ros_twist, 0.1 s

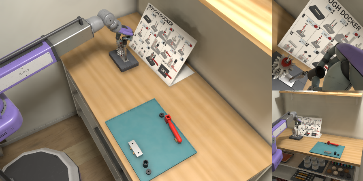R 800 -89 182, -5 -1 -100, 97 -26 -4, 4, tips 18 29 104, 18 65 105, 7 33 76, -8 29 69, -17 31 61. Base. Camera 29 -940 1172, 45 44 -78, 70 -71 0

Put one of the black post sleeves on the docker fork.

twist: {linear: {x: 0.023, y: 0.019, z: -0.021}, angular: {x: 0.00, y: 0.00, z: 0.00}}
gripper: {position: 0.000}
thumb: {thumb_x: 0.000, thumb_y: 0.000, thumb_z: 0.000}
index: {index_x: 0.000, index_y: 0.000, index_z: 0.000}
middle: {middle_x: 0.000, middle_y: 0.000, middle_z: 0.000}
ring: {ring_x: 0.000, ring_y: 0.000, ring_z: 0.000}
little: {little_x: 0.000, little_y: 0.000, little_z: 0.000}
cmd_vel: {linear: {x: 0.000, y: 0.000}, angular: {z: 0.00}}
